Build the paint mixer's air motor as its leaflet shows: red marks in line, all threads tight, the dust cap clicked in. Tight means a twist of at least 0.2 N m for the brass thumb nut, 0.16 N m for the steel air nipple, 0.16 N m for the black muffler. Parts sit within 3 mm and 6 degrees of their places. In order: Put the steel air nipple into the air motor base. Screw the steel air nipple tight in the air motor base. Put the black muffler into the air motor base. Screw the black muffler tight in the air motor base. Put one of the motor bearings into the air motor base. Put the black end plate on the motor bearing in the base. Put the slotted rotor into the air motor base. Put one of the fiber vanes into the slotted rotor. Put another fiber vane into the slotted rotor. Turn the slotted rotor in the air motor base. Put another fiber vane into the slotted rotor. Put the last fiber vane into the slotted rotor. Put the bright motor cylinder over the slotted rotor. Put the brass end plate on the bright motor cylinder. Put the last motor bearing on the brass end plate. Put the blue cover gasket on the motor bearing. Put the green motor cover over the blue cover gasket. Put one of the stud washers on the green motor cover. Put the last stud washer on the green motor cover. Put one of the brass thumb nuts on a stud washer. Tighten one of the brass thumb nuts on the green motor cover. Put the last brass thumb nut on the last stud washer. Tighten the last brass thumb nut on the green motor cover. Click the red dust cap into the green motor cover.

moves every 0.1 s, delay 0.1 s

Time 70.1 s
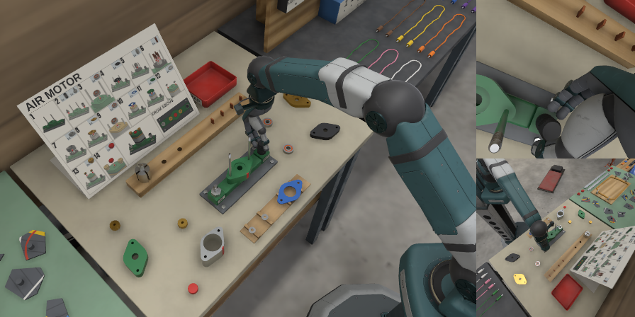C554 R518722420535580450454561565042t515518624i521575626m504575625e569627367

R497501493500441500500
R499501492500442500500t500506500i500494500m500495500
R500501493500447500500t500510500
R501501495500456500500t500505500i500494500m500495500
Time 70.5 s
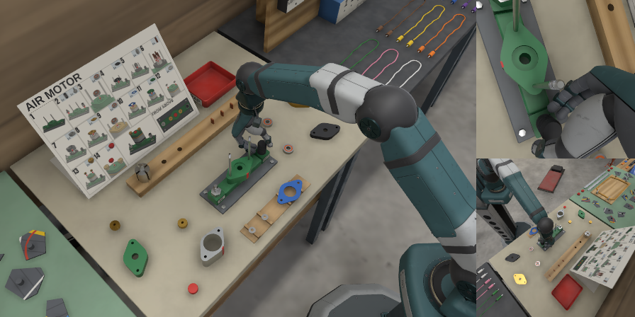C554 R518723419560580497420560504034t515522624i521571626m504572625e565628364

R500501497500474500500t500499500i500494500m500495500
R500501500500493500500m500495500
R500501503500515500500t500511498i500494499m500498499
R500500505500533500500t501522495i499490497m500496498
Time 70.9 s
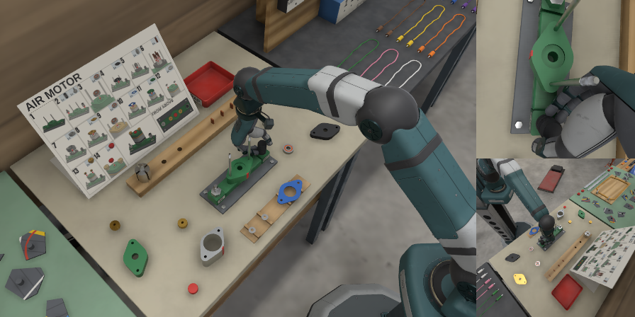C554 R518723419560580509421560488032t516521625i521567626m504568626e565627363

R501500506500548500500t502530491i499486495m500494497
R502500507500556500500m500492497
R503501507500559500500i499484495m500490497
R505501507500559500500
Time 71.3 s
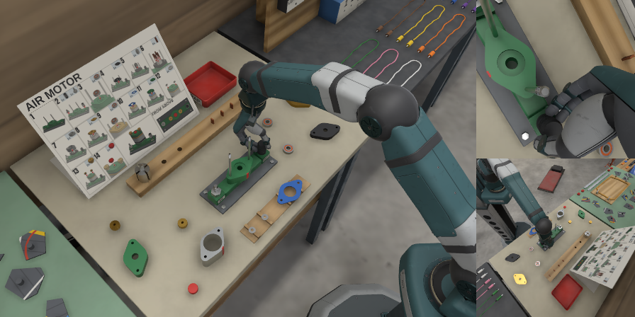C554 R518723420552580470431560541028t515524624i521567625m504569625e566628366

R506501506499559500500
R507501505499559500500
R507501504499560500500
R507501502499560500500
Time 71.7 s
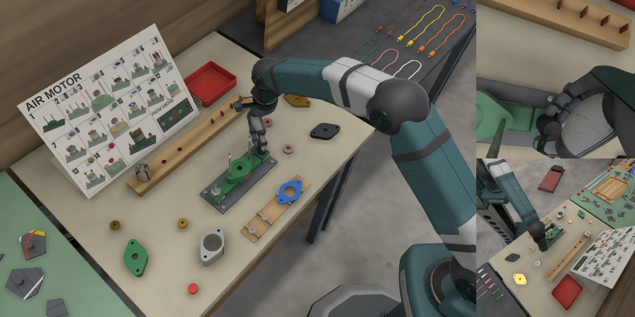C554 R519723421511580442484559579028t516524624i521566625m503568625e570626367

R507501500499560500500t502526492i499485495m501493497
R507501498499560500500i499486496m501493498
R506501497499560499500t502525493i499487496
R506501495499559499500t502524493m501494498
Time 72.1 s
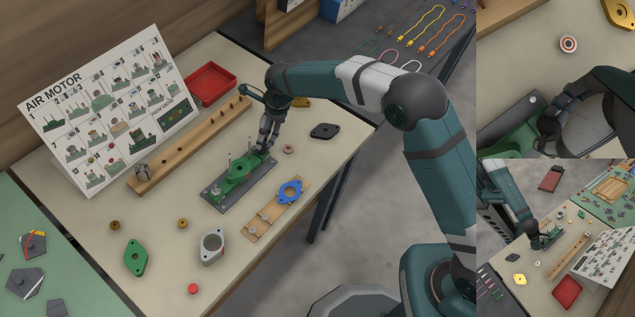C554 R520723421463580453548560564028t516524625i521566625m503568625e574620364

R505501494499559500500i499488496
R503501493499559500500t502523493
R502501492499560500500
R500501492499559500500
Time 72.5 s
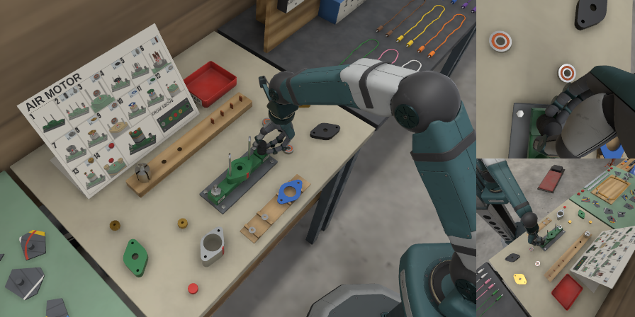C554 R520723420440580496579561506028t515523625i521566625m503568625e576615360

R499501493500552500500t502525492i499487496
R498501494500543500500t502527492i499486496m501493498
R499501496500526500500
R500501498500510500500
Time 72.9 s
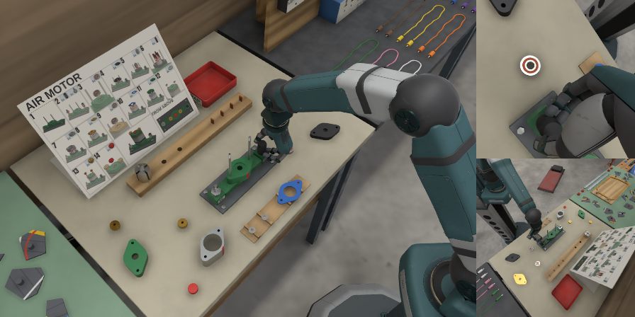C554 R520723419451580535565560454028t515523625i522566625m503567625e574614357

hold
hold
R500500500t501514497i499493498m501497499
R500499500501497501500t501500500i500501500m500500501
R501499502501483501500t500498500i500502500m500502500
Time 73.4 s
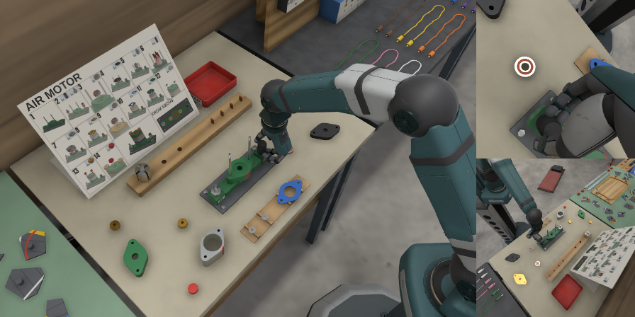C554 R520723419453580536564560451028t515523625i522566625m503567625e574614357

R502499504500466500500t500496500i500504500m500504500
R501499507500452500500t499494500i500508500m500508500
R500500508500445500500t499495499m500506500
R499500508500442501500t499498499
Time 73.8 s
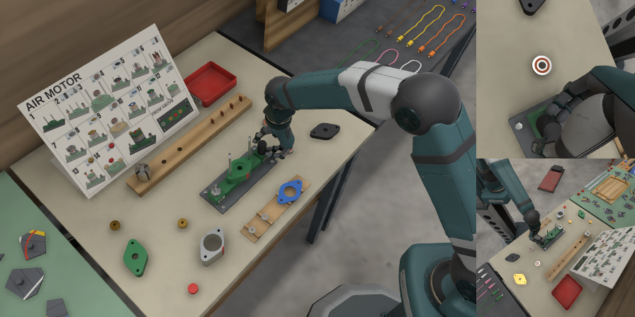C554 R520723420442580514578560481036t516519625i522570625m503571625e575615358

R498500507500441501500m501501500
R496500506500440501500t500501500
R495500505500440501500
R494500504500440501500
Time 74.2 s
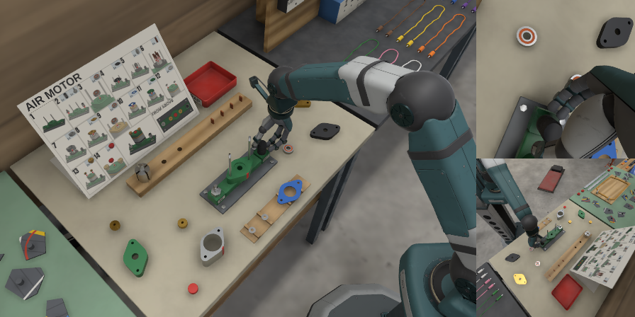C554 R520723421450580466566560544043t515517624i522575625m504575625e575618362

R494500502500441500500t500501500
R493500501500441501500
R493500499500441501500
R493500497500440500500
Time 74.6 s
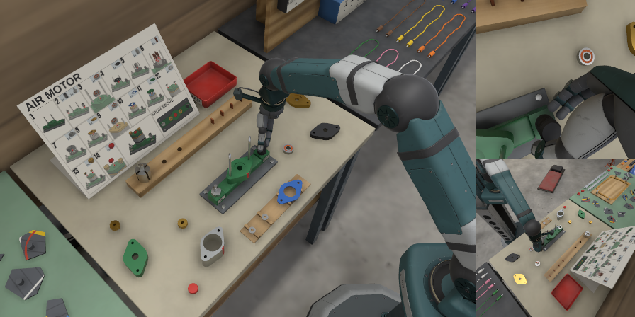C554 R519723421498580439502561580042t515518624i522575625m504575625e571625367

R493499496500440500500
R494500495500441500500
R495500494500441500500
R497500493500441500500
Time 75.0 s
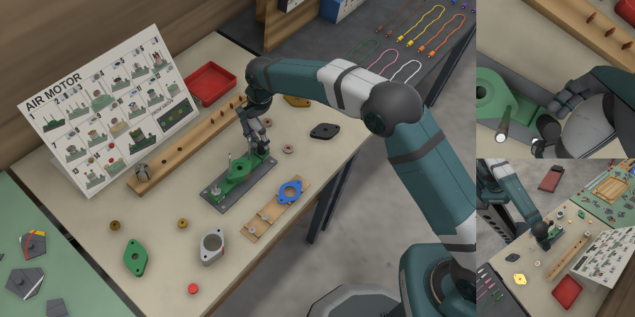C554 R518723420540580454448561560042t515518624i522575625m504575625e568628367

R498500493500441500500t500505500i500494500m500495500
R500501494500447500500t500510500i500490500
R500501495500456500500i500495500m500495500
R500501497500474500500t500498500i500495500m500495500
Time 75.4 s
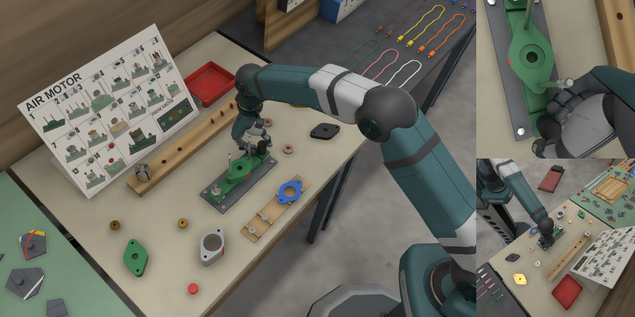C554 R518723419560580497420560503035t515521624i522571625m504572625e565628364

R500500499500493500500i499500500m500495500
R500501503500515500500t499506499i499496500m500499500
R500500505500533500500t500518496i499491497m500497498
R501500507500547500500
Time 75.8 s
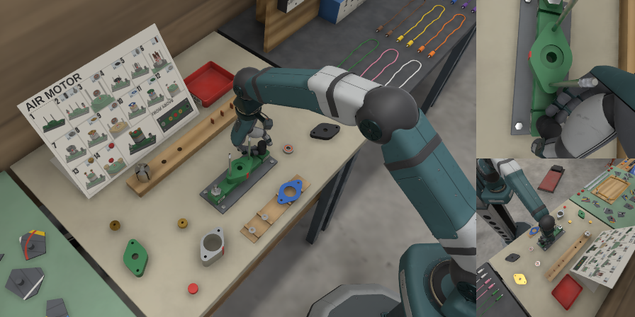C554 R518723419560580502420560497031t516521624i521567626m504568625e565628364

R501501508500556500500t502517496i500490497m500494498
R502501508500559500500t502517496i500489497
R504500507500560500500t502519495
R505500506500560500500t501520495i499489497
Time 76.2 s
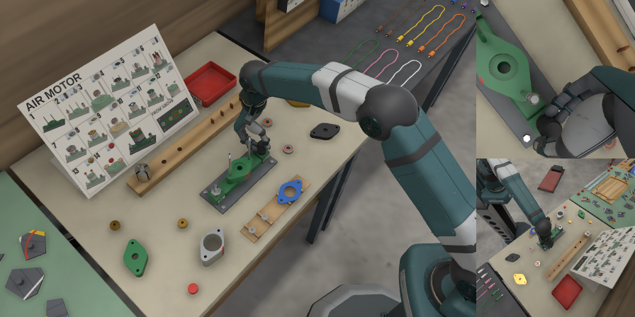C554 R518723420548580464436560547029t516523624i522566625m504568625e567629367

R507501505500560500500t502521495i499489497m500494498
R507501504500559500500t502522494i499488496
R507501502499559500500t502523494
R507501500499560500500t502525493i499487496
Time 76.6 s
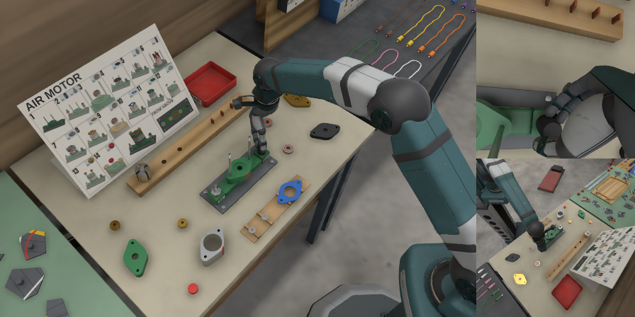C554 R519723421505580440492560580028t515523624i522565625m504567625e571625367

R507501498499560500500
R507501497499560500500t503527492i499487496m501493498
R506501495499559500500
R504500494499559500500t504528492i499486496
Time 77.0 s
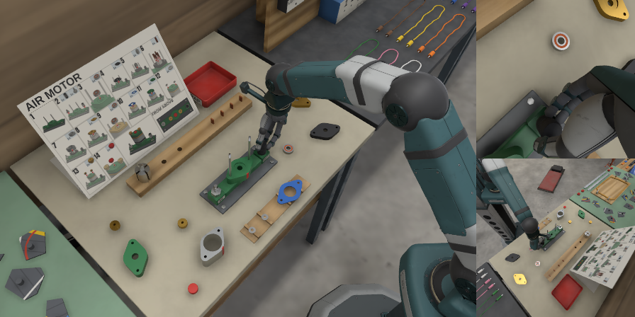C554 R520723421458580457555560558028t515523624i522564625m504567625e575619363

R503500493499560500500
R502501493499560500500
R500501494499558500500
R499501494499552500500t504525493i498487496m500493498
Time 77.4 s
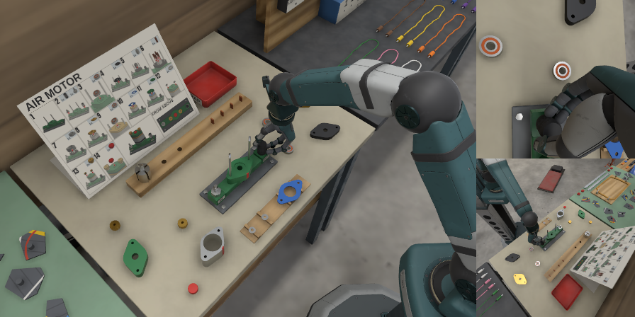C554 R521723420440580503580561498028t515523625i522565625m504568625e576615359

R498501495500543500500t504523493i498489496m500494498
R499501498500526500500t504522494
R499501499500510500500t504521494i499490496m501495498
Ri500489497
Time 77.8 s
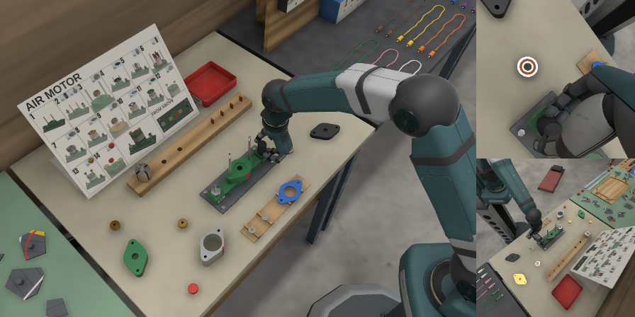C554 R521723420452580536565560453028t515523625i521565625m503567625e574614357

Rt503523493i500488496m501494498
Rt502519495i500490497m501495498
R500500501t500506499i499497499m500498500
R500500501501497501500t500499500i499501500m500501500
R501499503501483501500t500497500i499503500m500503500
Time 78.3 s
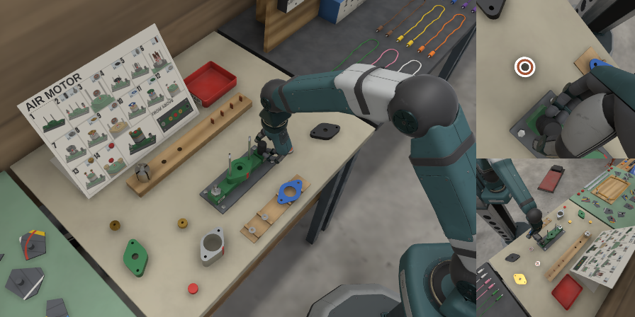C554 R521723419453580536564560451028t516523625i521565625m504567625e574614357

R502499505500467501500t500495500i500505500m500506500
R502500507500452500500t499495499i500509500m500507500
R500500507500445500500t499497499
R499500507500441500500t499499500i500504501
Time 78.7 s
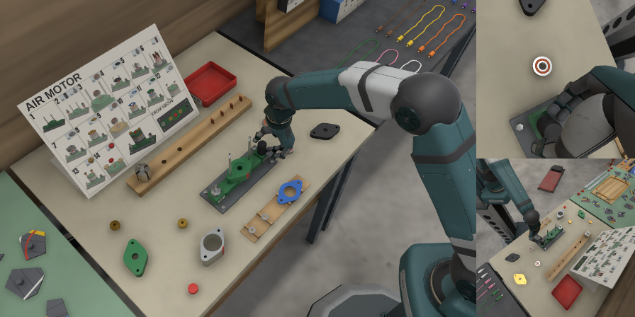C554 R521723420442580514578560481038t516518625i521571625m504573625e575615358

R497500506500440500500t499501500
R496500506500440501500
R495500505501441501500t500501500
R494500503500441501500
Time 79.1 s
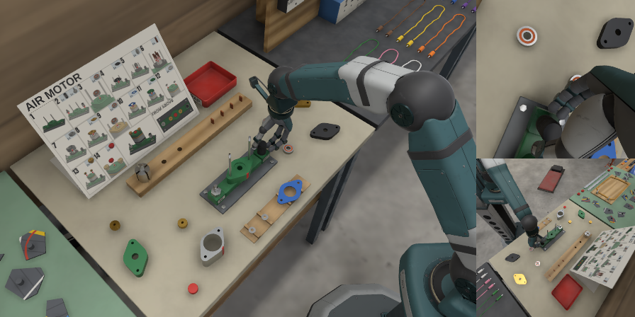C554 R520723421450580466566560545042t515518624i521575626m504575625e575618363

R493500502500441500500
R492500501500440500500
R492501499500440500500i501498499
R492501496500441500500
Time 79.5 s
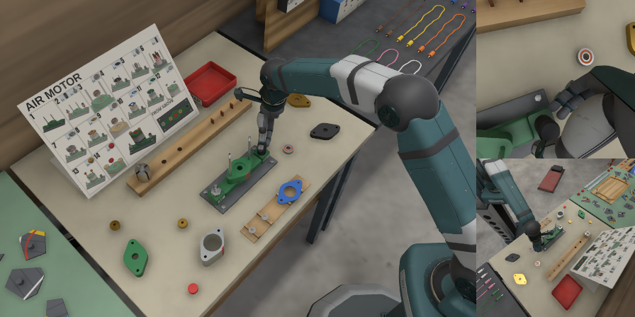C554 R519723421492580440510560579043t515518624i520577626m504575625e572624366

R493500495500441500500i501498499
R494499495500441500500
R495500494500440500500
R497500493500440500500
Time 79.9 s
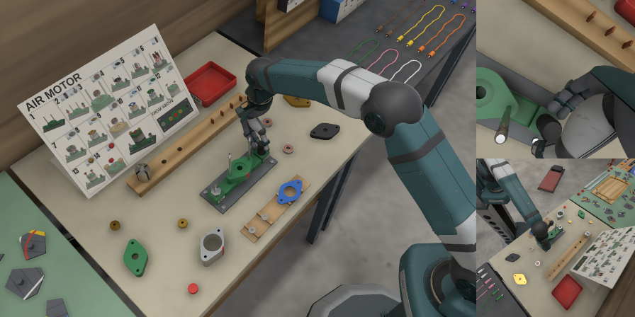C554 R518723420539580454448561560042t515518624i521575625m504575625e568628367

R499500493500442500500t500506500i500496500m500495500
R500500494500448500500t500502500i499500500m501500500
R500501495500456500500t501510499i499495500m500497500
R500501496500473500500t500503500m500496500
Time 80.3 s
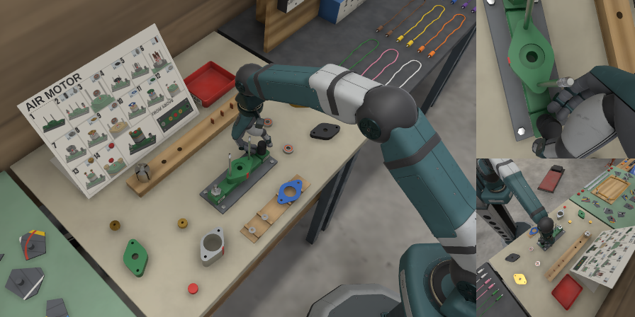C554 R518723419560580497420560504036t515521624i521573625m504572625e565628364

R500501499500492500500t500499500m500496500
R499500503500515500500t499498500i500497500m500496500
R499500505500534500500i501497500m500496500
R500500506500548500500
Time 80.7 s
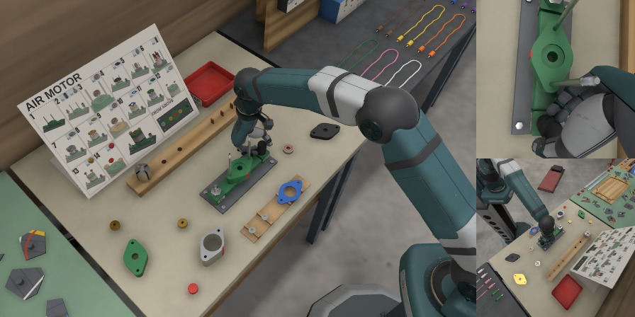C554 R518723419560580506421560491034t516520624i521569625m504569625e565627363

R502500507500555500500t500506499i500499500m500499500
R504501507500558500500t500508499i500498500
R505500506500560500500
R505500505500560500500t501508499i500496499m500497499
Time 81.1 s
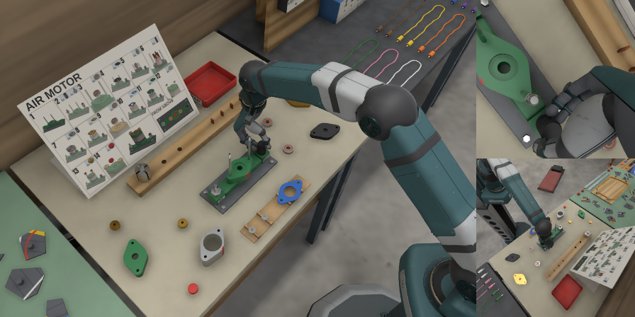C554 R518723420549580464436560547031t514521624i521567625m504568625e567629367

R506501504500560500500t502509499i499495499m500496499
R507501503500559500500t503510499i499494499m500495499
R508500501500559500500t503512498
R508500499500560500500t502514497i500494498m501495498
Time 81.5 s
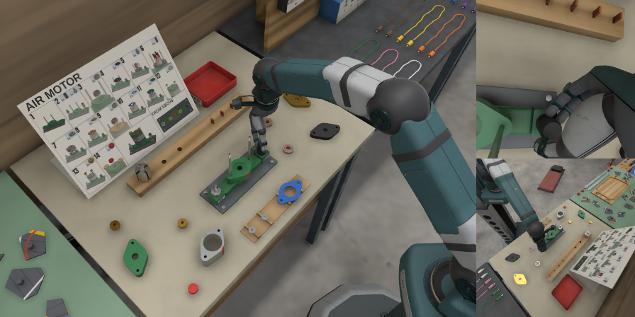C554 R519723421505580440493560579030t514522624i521566625m504568625e571625367

R508501497500560500500t502515497i500492498m501494498
R506501496500560500500t502516497
R505500495499559500500t502517496i499491498
R504501495499559500500t502518495m500493498
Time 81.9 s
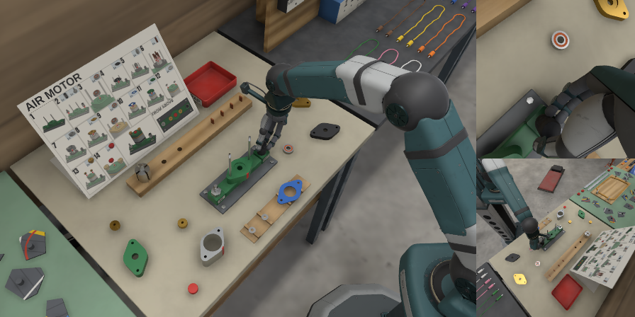C554 R520723421458580457555560558029t515522625i522565625m504567625e575619363

R502501494499560500500t502519495i499490497
R501500494500560500500t502521495i499490497
R500500494500559500500t503522495i499489497
R499501494500552500500t503523494m501492497
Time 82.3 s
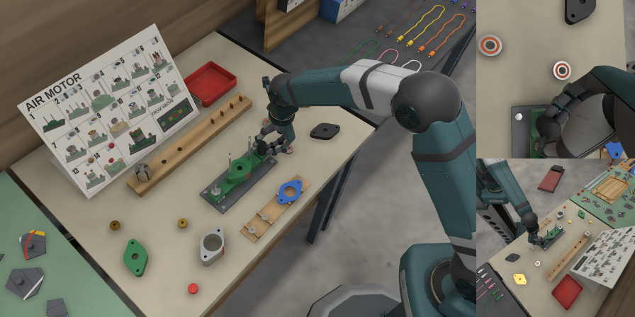C554 R521723420440580502580561498029t514522624i521565625m504567625e576615359

R498501495500543500500t504524493i499488496
R498501497500526500500t505525493i499488496
R499501499t507526493i499488496m500490497
R500501500500502500500t508527492i499487496
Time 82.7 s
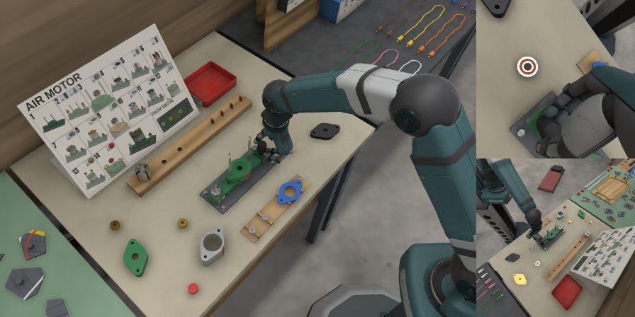C554 R521723419451580536564560453028t511522624i521564625m505567625e574614357

hold
Rt509526493i499488496
Rt507519495i499492497m500493498
R499500500t502507499i500497499m500498499
R499500500501498500500t500499500i500501500m500501500
R499499502501487501500t500497500i500504500m500504500
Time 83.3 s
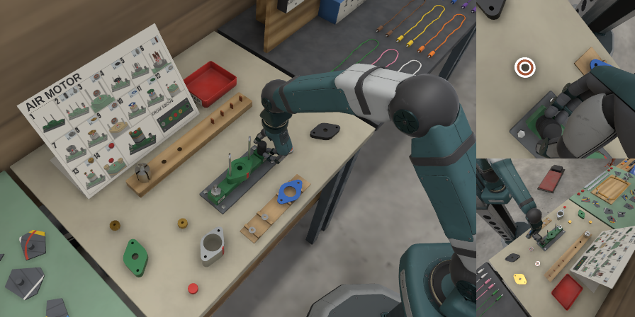C554 R521723419452580536564560451028t511522624i522564625m504567625e574614357

R500499503500473500500t500495500i500505500m500506500
R500498505500460500500t502494499i499511500m500508500
R500498506500451500500t503497500i499511500
R499498506500447501500t503500500i499506500
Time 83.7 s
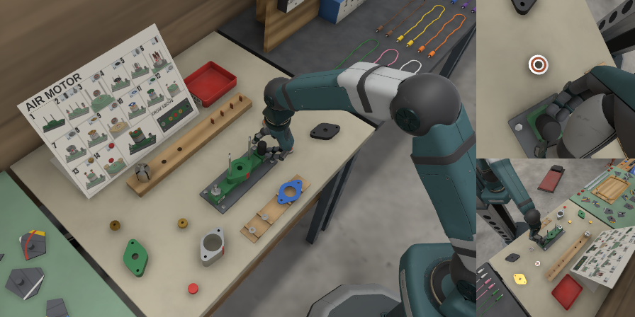C554 R520723420443580519576560475039t511517624i522570625m504573625e575614358

R498499506500447500500
R497499506500447500500
R497499506500447500500t501501500
R496499505501446501500
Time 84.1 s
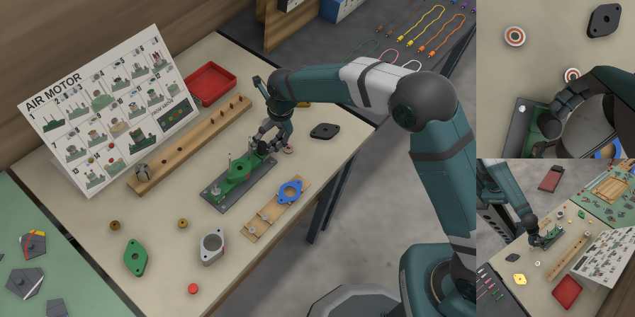C554 R520722420446580474572560534044t514517624i521576625m504576625e575617361

R495500503501446501500
R495499502500446500500
R495499501501447500500
R495499499505452502500
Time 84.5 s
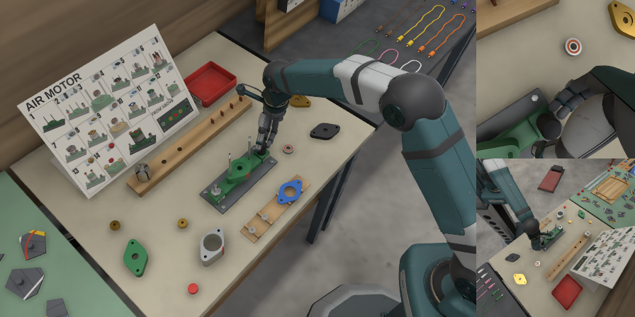C554 R519722421484580442522560577043t515518624i521576625m504576625e573623366

R496498497510457505500
R498498495517463508500
R500498495522467511500
R500498494525469510500
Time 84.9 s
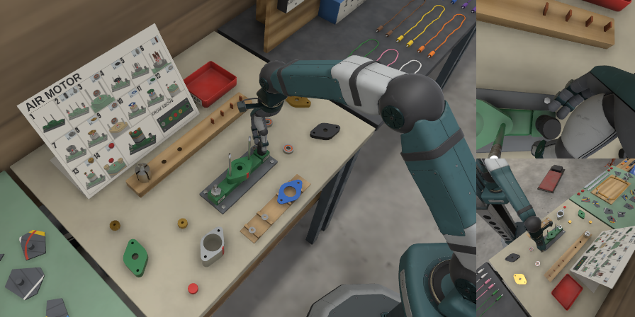C554 R519722420508587451474549583043t515518624i521576625m504576625e574619362

R500498494525470508500
R500500495524473505500
R500501495522477503500
R501502496520481502500
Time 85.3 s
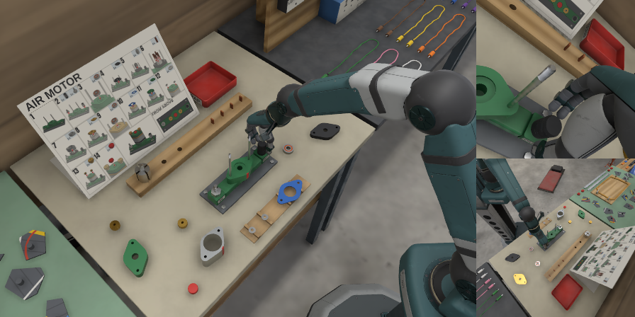C554 R519722420511599488436516575043t515518624i521576625m504576625e579610354

R501502496517485502500t500505500i500496500m500496500
R500502498511491501500
Rm500496500
Rt500504500i500496500m500496500
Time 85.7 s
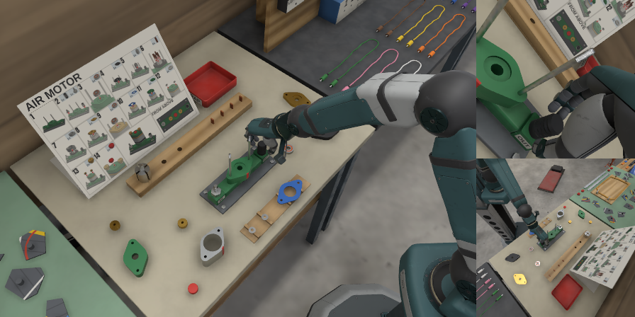C554 R519723419508599514421498561037t515521624i521573625m504573625e580607351

Rt500504500m500496500
Rt500504500i500497500m500496500
Rt500504500i500497500m500496500
Rt500504500i500497500m500496500
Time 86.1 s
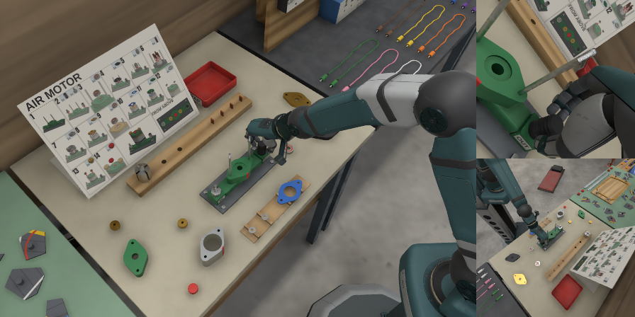C554 R519723419508599515420498560028t515526624i521569625m504568625e580607351

Rt500504500i500497500m500496500
Rt500499500i500497500m500496500
Rt500499500i500497501m500496501
Ri500497501m500496501
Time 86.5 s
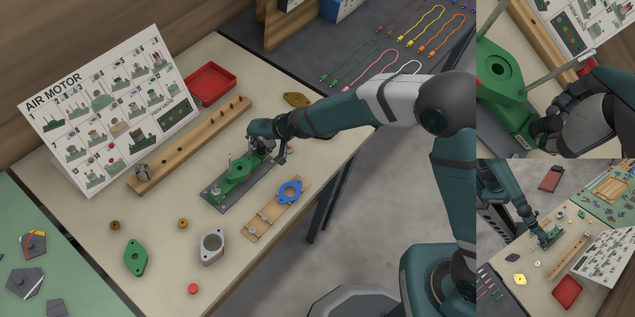C554 R519723419508599514420498560023t515527625i521566625m504563625e580607351

R500500500499501500500i500496500m500495500
R501500500495508504500t500501499i500498499m500498499
R502500501491516508500t501514496i500491497m500495497
R503500502489521511500t502526491i500484494m501491495
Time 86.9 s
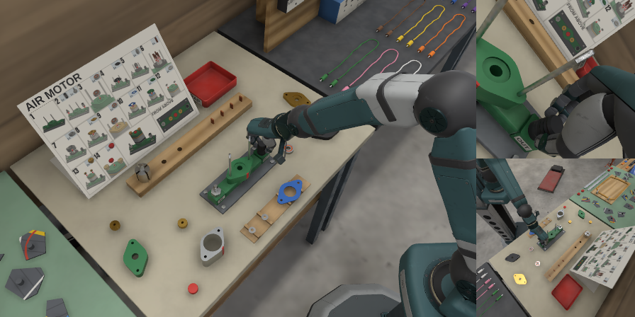C554 R519723419507599512423498564021t515526625i521564626m504561626e580607351

R503500502489523512500t504533487i499478491m501487494
R504500502490523514500t504529490i499481493m501488495
R504500502491523515500t506530489m500487495
R505500501492523516500t509531487i498481492
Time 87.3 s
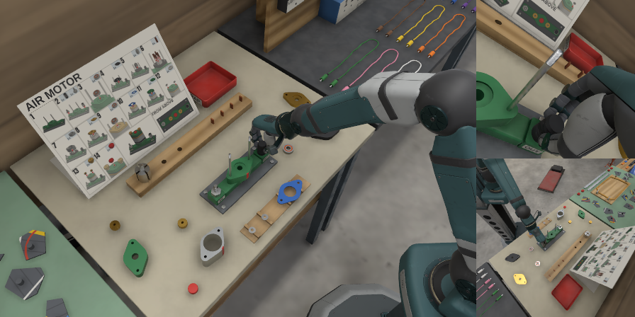C554 R519723419491600497446498584017t511529623i522561625m505562625e581607352

R505501501493522517500m500486494
R505502500494521518500t512531488
R506502500495521519500
R506502500496519520500
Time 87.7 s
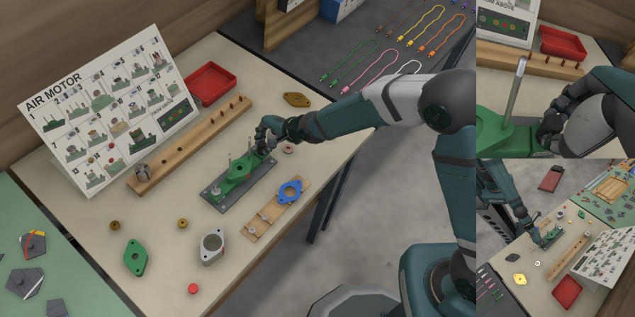C554 R519722419466594494474497597017t509530623i521561625m503562625e582607352

R506503499497516519500t514531487i499480491
R505502499499510512500
hold
Rt515530488i499478491
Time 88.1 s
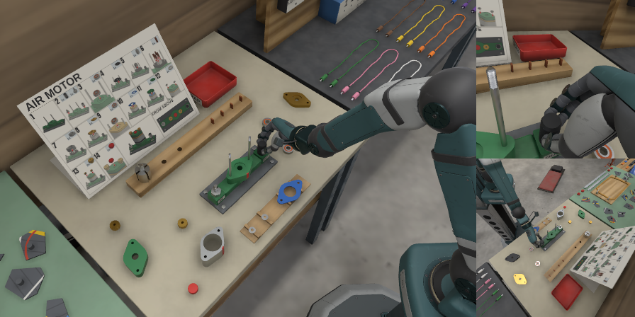C554 R520722419445583500496497600017t509530623i521563626m504563625e582607353

R502501500499501501500
hold
Rt515530488i498477490
Rt512523492i498483493m501489496
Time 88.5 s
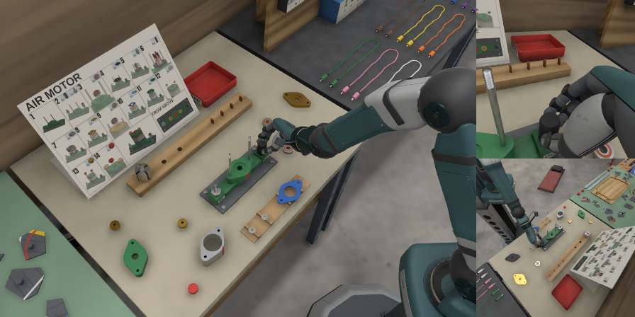C554 R520722419444583500497498600017t510530623i522563626m504562625e582607353

R501500500t504508498i499494498m500496499
R500499501500500499500t500499500i500501500m500501500
R499499501501494493500t500497500i500503500m500503500
R498498502502488485500t500495500i500505500m500505500
R496497502504481479500t503487500i500513499m500514499
R495497501505477477500t504487501m500512500
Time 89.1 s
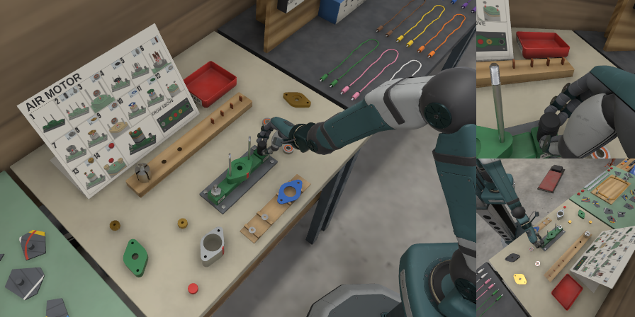C554 R520722420453588497488497599024t510527623i522566626m504565625e583607352

R495498499507474477500t504493501i499507500m500507500
R496499498509473479500t503499501i499501500
R497499498509475483500
R497500498509478486500
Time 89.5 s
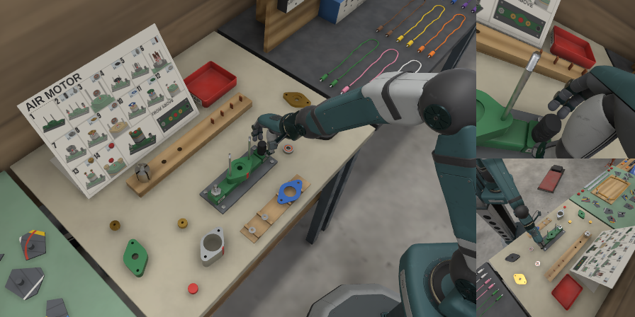C554 R519722420485599495453497588045t514517624i521577625m504576625e582607352

R497501498509480489500
R498501498508483491500t500506500i500495500m501495500
R499500498505490495500
R499500499i500495500m500495500
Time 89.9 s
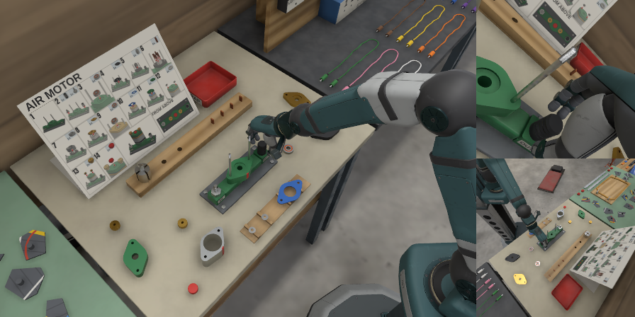C554 R519722419502600506430498571041t515518625i521575625m504575625e581607351

Rt500505500i500495500m500495500
Rt500504500i500495500m500495500
Rt500504500i500495500m500495500
Rt500505500i500495500m500495500
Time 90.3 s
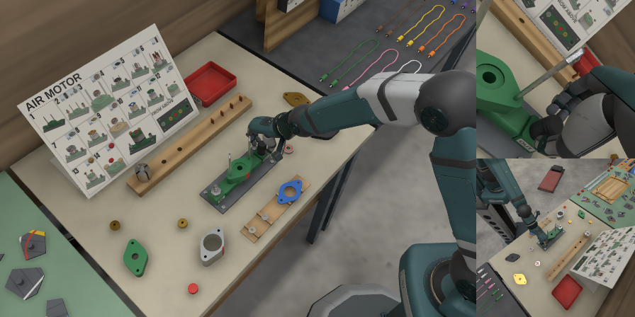C554 R519722419504600508427498569028t515525625i521568625m504568625e580607351

Rt500505500i500495500m500495500
Rt500502500i500495500m500495500
Ri500499500m500499500
Rt501513496i499492497m500496498
